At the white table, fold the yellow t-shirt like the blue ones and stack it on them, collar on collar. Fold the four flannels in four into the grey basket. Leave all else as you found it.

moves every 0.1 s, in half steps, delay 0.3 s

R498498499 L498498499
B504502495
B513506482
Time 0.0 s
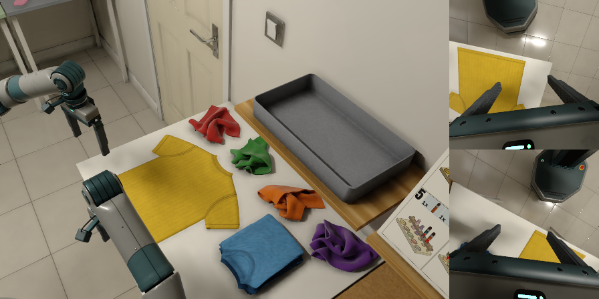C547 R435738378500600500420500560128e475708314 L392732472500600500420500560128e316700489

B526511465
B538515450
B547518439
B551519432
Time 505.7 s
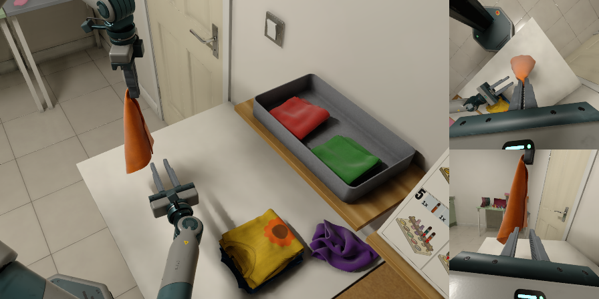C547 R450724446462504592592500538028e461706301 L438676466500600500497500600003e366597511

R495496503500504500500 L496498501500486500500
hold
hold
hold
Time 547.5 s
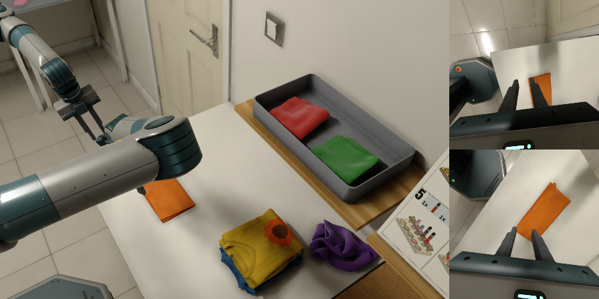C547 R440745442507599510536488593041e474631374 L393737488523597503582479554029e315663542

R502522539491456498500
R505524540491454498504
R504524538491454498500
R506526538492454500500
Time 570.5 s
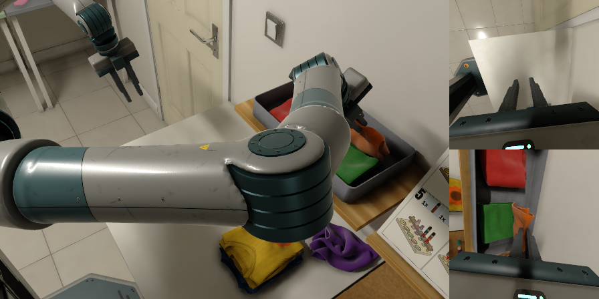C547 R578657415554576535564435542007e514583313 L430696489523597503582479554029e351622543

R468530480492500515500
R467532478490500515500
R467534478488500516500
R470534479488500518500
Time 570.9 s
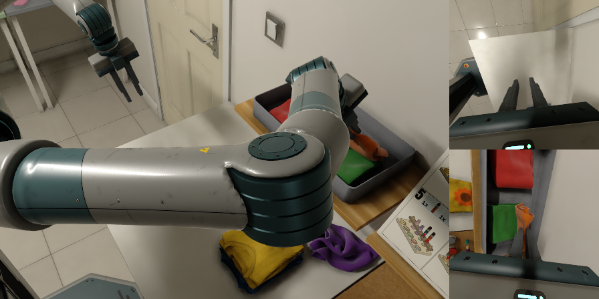C547 R574661412550581532568441543007e514583312 L430696489523597503582479554029e351622543

R473534483488500518500e503498520
R475532484488500518500
R478528487490500515500
R483524490492500515500
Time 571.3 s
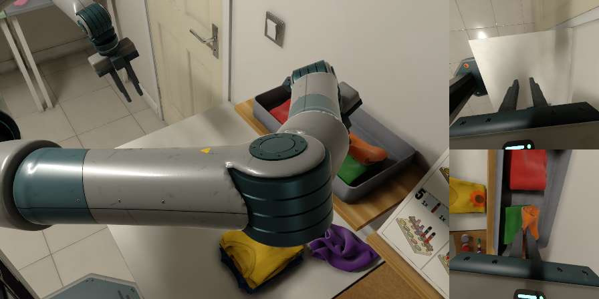C547 R569668409541587526574451547007e515584313 L430696489523597503582479554029e351622543

R485518492493500512500
R490512494
R493504496497500505500
hold
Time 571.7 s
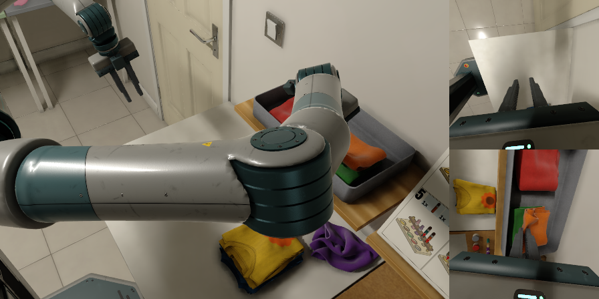C547 R566672407534592522577460549007e515584315 L430696489523597503582479554029e351623543

hold
hold
R495496497497500503500
R492496494493500506500
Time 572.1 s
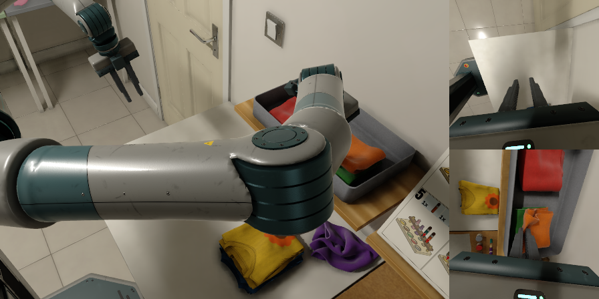C547 R566673407532592521578461550007e515584316 L430696489523597503582479554029e351622543

R492498492490500511500
R490500492488500516500
R492502494487500520500
R491502496489500520510
R493500496492500515500
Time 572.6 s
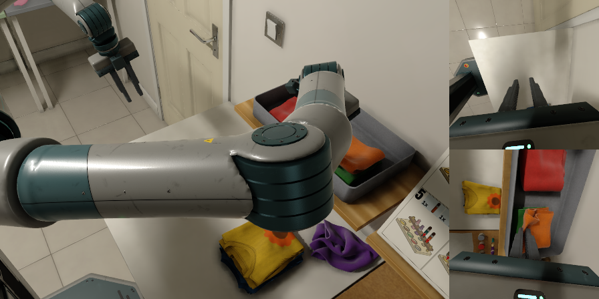C547 R565673406529594518579466551007e516584318 L430696489523597503582479554029e351623543

R493500498494500510500
R498496499
R497494497
R497488497499500502500
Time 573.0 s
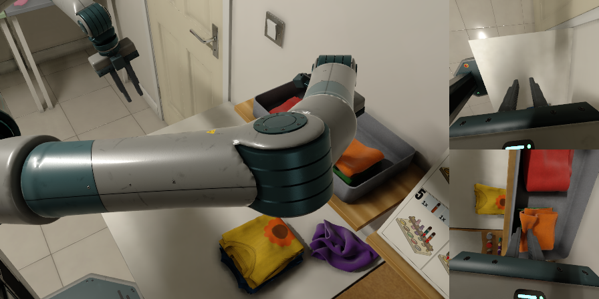C547 R564673406519597512582478553017e517584322 L430696489523597503582479554029e351623543

R497482497497500503500
R495472497
R495464497499500502504
R495454497
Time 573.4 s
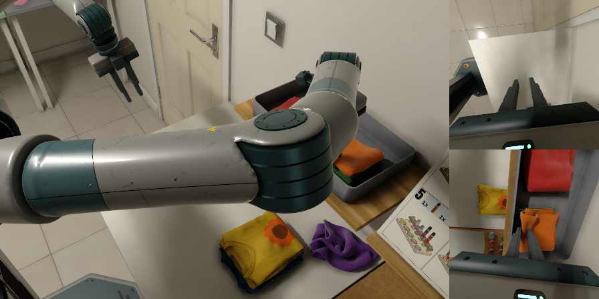C547 R564673406517598511582479553017e517584323 L430696489523597503582479554029e351623543

R493444496500500500500e492474502
R490436492e491470498
R487430491e489466497
R485434490e490470492
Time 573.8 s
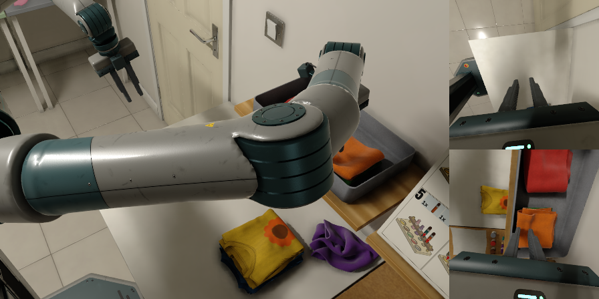C547 R563667405516598510582481553021e516581323 L430696489523597503582479554029e351623543

R485440490500500500504
R488460493
R492478494500500500497
hold
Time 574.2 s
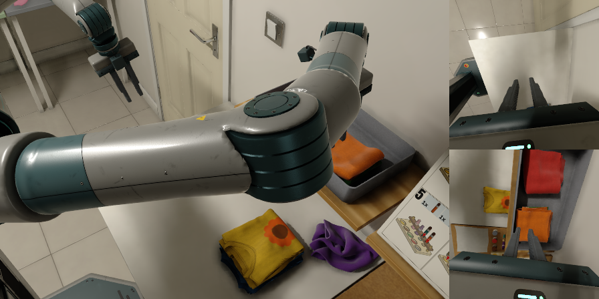C547 R562656404517598510582481553021e514575321 L430696489523597503582479554029e351622543

hold
hold
hold
R498498499
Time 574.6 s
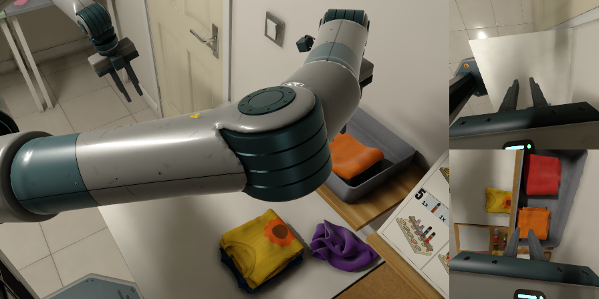C547 R561652404516598510582481553022e513574320 L430696489523597503582479554029e351622543

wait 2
R497496495505498503500 L507498502501504498500
R494492491512496505500 L516498506503506495500
R493490488517496508500 L525498510506510492500
R490488486520494507500 L531500508506512492500
R490488484521494509500 L536500509508514492500
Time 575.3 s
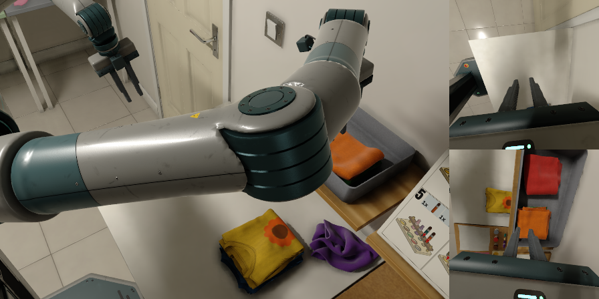C547 R560652403515598512582480554022e513575318 L431696490524597503582478553029e351622543

R486488485523494510500 L538500510508514490504
R484488486526494512500 L540500512508516490500
R480488489528492511504 L543500513510516489497
R478488487530492511500 L544500511509518487500
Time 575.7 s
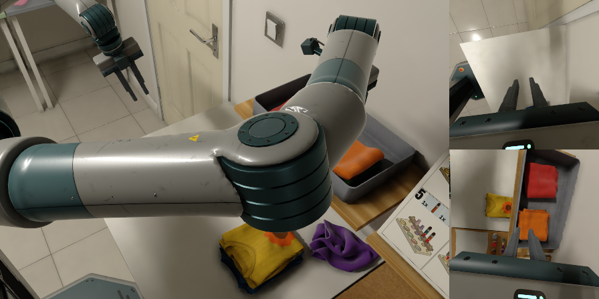C547 R559650401510596524581478554022e512578309 L437697491528596505585473545033e353623543

R475490486530490513497 L546502510509518487500
R473492484533490514500 L548502510511520487500
R472490487533490516500 L552502507511520487500
R467492486535490515500 L552502507510522485500
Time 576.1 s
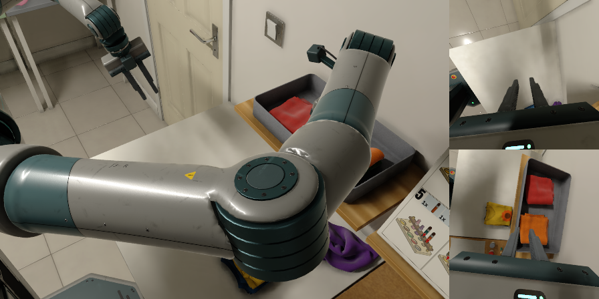C547 R557649400504592538581475554026e511584298 L443697493534594506587466537030e355624542

R468490488535492513500 L549504505510520485504
R475492490525494510500 L534502503508516490500
L517500502505508495497
hold
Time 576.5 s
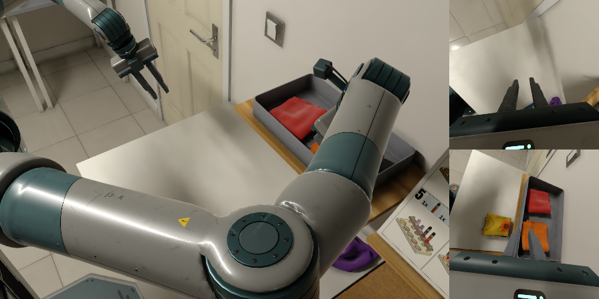C547 R552648397492582557580471553023e508592288 L453698495543590507587457523034e358626542

hold
hold
R496498501
hold
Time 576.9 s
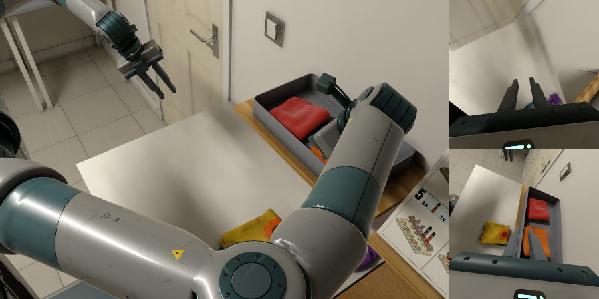C547 R550647396490578562580469552023e507595285 L456698495545589507587454519031e359626542

hold
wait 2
L496498501
hold
L496498501
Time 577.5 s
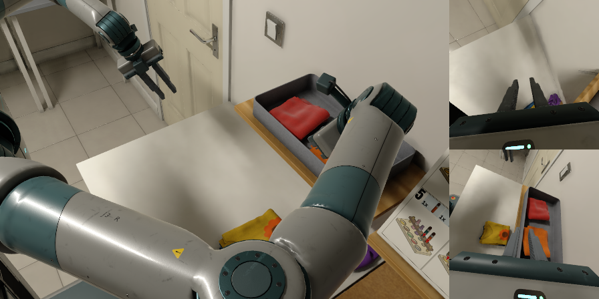C547 R550647397490578562580470552023e507595285 L456698495545589507587454519031e359626542

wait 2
R486500493499496490500e494492491 L515502500502508493500
R474504486497494480505 L533504499505516488500
R460510482494492469500 L547504498506522484500e510510497
R454516481490492463497 L552502492503524481500e510506497
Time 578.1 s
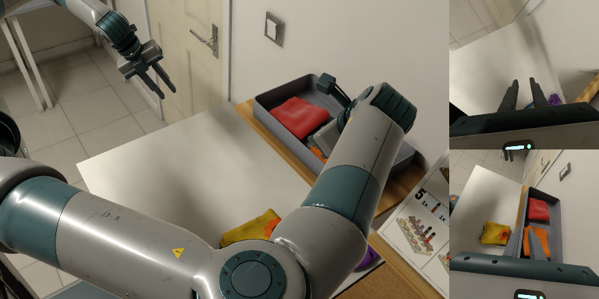C547 R550647397490578561580469552023e507594285 L456698495545589507587454519031e358626542

R450522484490490461500 L553504490499524480500
R449528487490490461500 L553506490497524480500
R447534489488490462500 L553508488497524480500
R448538493488490462500 L553508488497524480500
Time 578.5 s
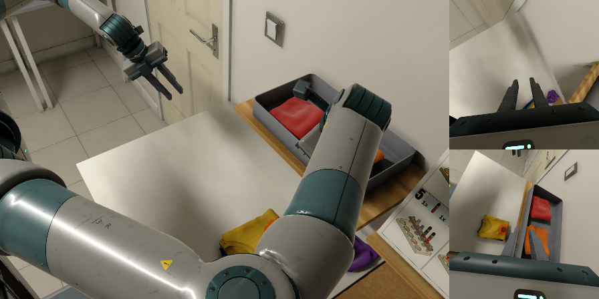C547 R544650394501581558571459557025e503593279 L464699495554584504584446507031e360628541

R451540495488490462500 L552506484499522480500
R456538497488492462505 L549506483497522482505
R462540498486494464500 L548508479497522482500
R467542499484496465497 L548508479497522482500
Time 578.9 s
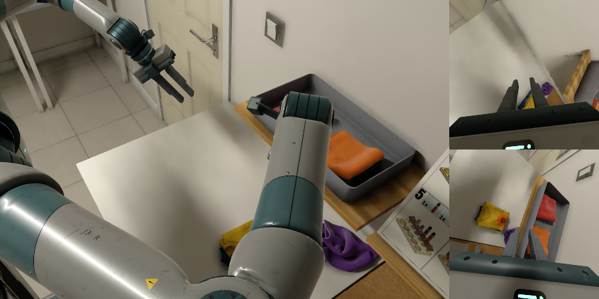C547 R536656392516583553557448564025e500594275 L473700493562578494578438497031e361630541

R471548501483500467500 L546508477497522482497
R475554500482502470500 L544508480498520484500
R478556502482504472500e537500560 L540508479498518484500
R480558501483502474500 L537508478498518484500
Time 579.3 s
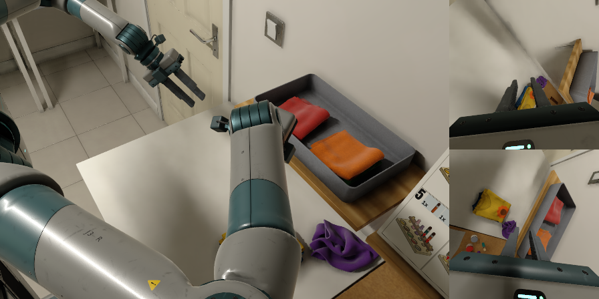C547 R530663392532582547543443570027e502595277 L482702489568571484571430488036e364633540

R480558503483502474500 L533508477498518486500
R482558503483504476505 L531508477498516486500
R485556504484504477500 L531506477499514488500
R486554504486504479500 L527506478499514488500
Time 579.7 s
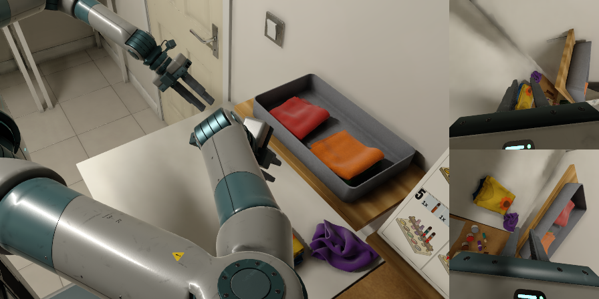C547 R527673392546580538535444575027e508596287 L489704486572565476562424482033e368635539

R489548505488502480500 L524504481499512490500
R488544503490502484500e526524567 L520504482500512492500
R492528502 L511502487
R494514500497500495503 L506498492499504496500
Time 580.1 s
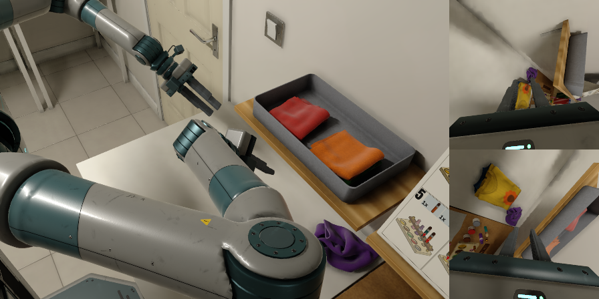C547 R525682393557577530530447579032e514601300 L494705482574560469555420477033e372635538

L499498496
R496500499499500498496
hold
hold
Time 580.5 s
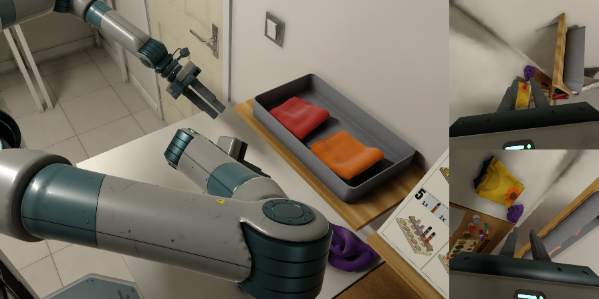C547 R524687394561574527527449581035e516603305 L497706480574557465552418476033e375635537

hold
hold
hold
hold
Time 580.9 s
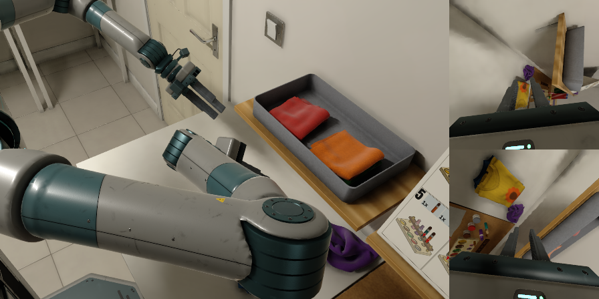C547 R524687394562574526527449581029e516604306 L496706480575557465551418476033e375635537

hold
L497498497
L498498494
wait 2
L498498499
hold
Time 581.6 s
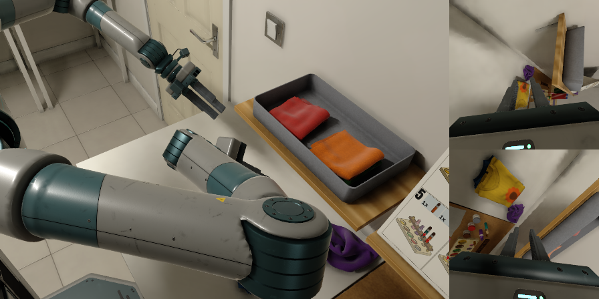C547 R524687394562574526527449581029e516604306 L496706480575557465552418476033e375635537

hold
R498500499 L498502499
R498510499e500512500 L498510499e506510500
R498524499e500526500 L498524499e506522500
R498540499e500542500 L498540499e506538500
R498552499e500554500 L498552499e506550498
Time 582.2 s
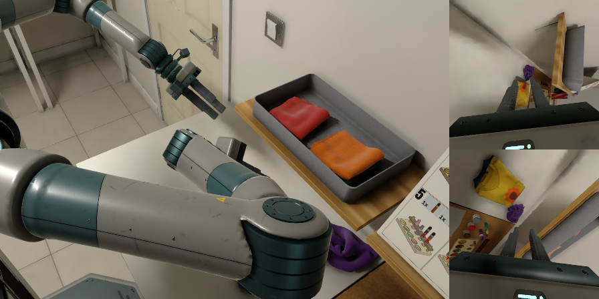C547 R524687394562574526527449581029e516604306 L496706480575557465552418476033e375636537

R498564499e501564502 L498564499e505562497
R498566499e501564504 L498566499e505564497
R498564499e501562504 L498564499e505562497
R498554501e501556502 L498554499e506554498
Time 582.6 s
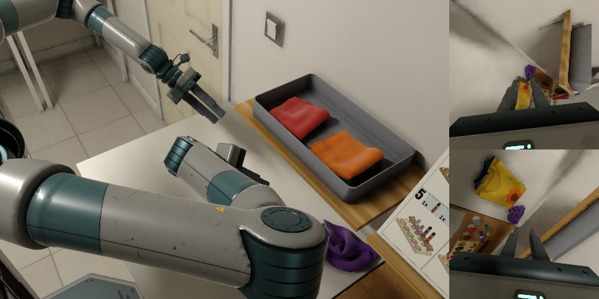C547 R524696394562574526527449581029e516612306 L496715480574557465552418476033e375644537

R498552501e500554500 L498552499e506552498
R498550501e500554500 L498550499e506550498
R498548499e500550500 L498550499e506548498
R498546499e500548500 L498546499e506546498
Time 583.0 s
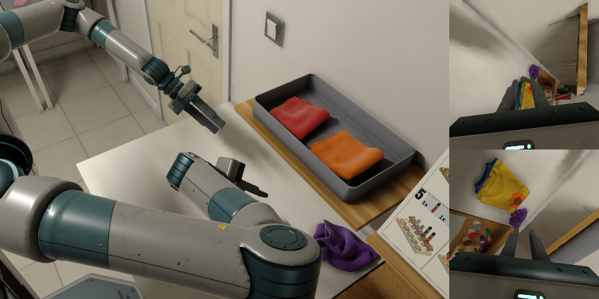C547 R524705394562574526527449581029e516622306 L496724480575557465551418476033e375654537

R498546499e501546502 L498546499e506546500
R498548499e501550502 L498548499e506548500
R498554499e501556502 L498554499e506554500
R498556501e501558502 L498558499e506556498
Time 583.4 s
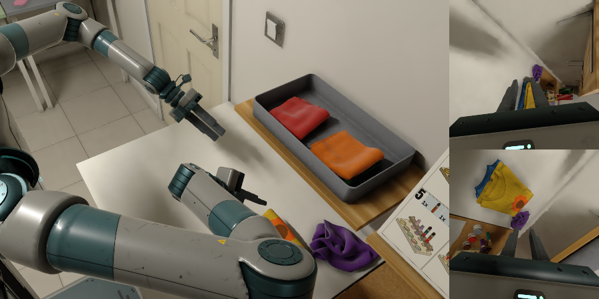C547 R524714394562574526527449581029e516630306 L496733480575557465551418476033e375662537

R498554501e501556502 L498554499e506554498
R498542501e500548500 L498542499e504546501
R498528499e499534498 L498528499e504532501
L498512499
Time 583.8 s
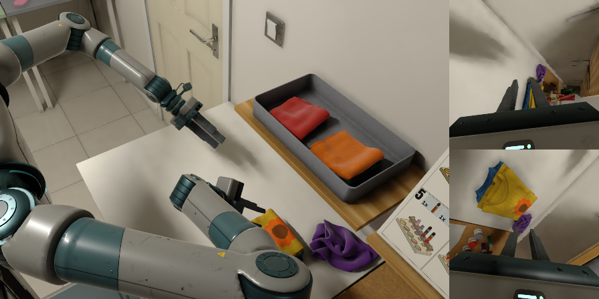C547 R524723394562574526527449581029e516640306 L496741480574557465552418476033e375671537

hold
hold
hold
hold
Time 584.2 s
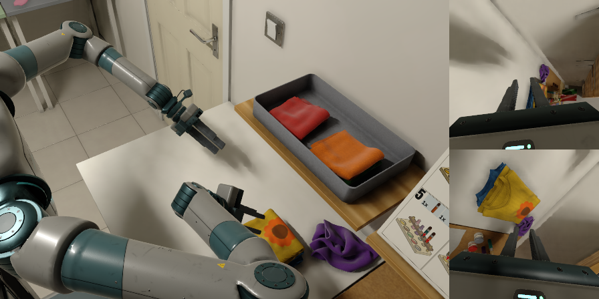C547 R524727394562574526527448581029e516644306 L496746480575557465551418476033e375675537

hold
hold
B500494500
B501482500
B502466500
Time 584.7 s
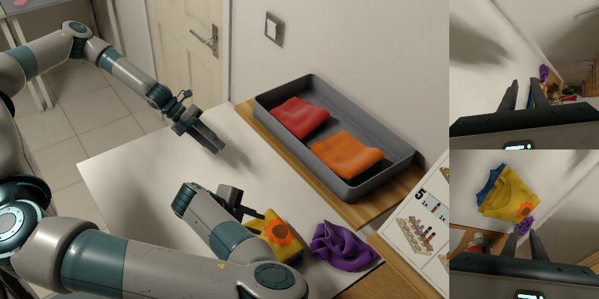C547 R524727394562574526527449581029e516644306 L496746480575557465551418476033e375675537

B503452499
B503443499
B504439499
B504440499
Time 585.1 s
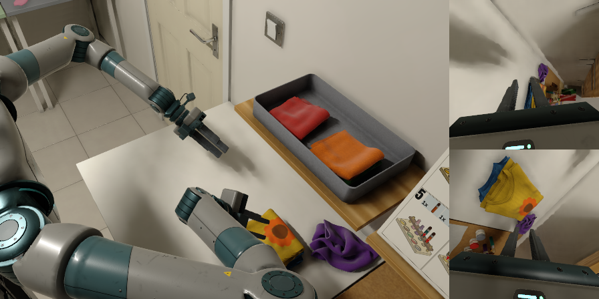C547 R532727382562574526527449582029e523644296 L505746468575557465551418476033e382676527

B503445499
B502456499
B502469499
B501485500
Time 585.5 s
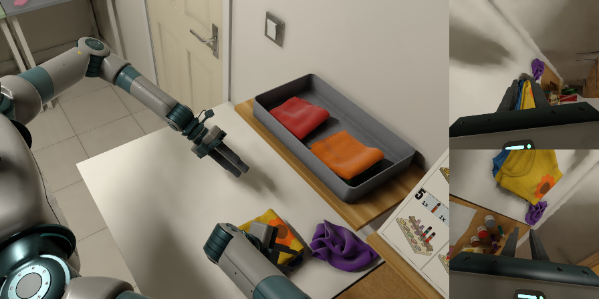C547 R547728361562574526527448581029e537644276 L520746448574557465552418475033e397675508

hold
hold
hold
R501500496
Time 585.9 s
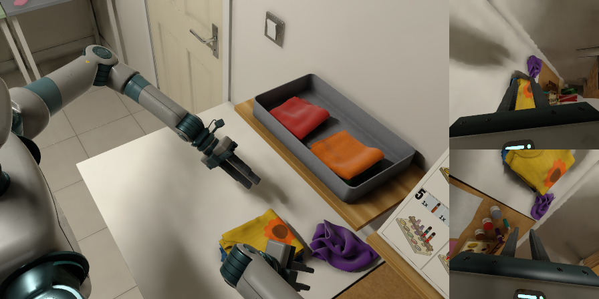C547 R550728357562574526527448581029e542644270 L523746443574557465552418475033e401675501

hold
hold
hold
hold
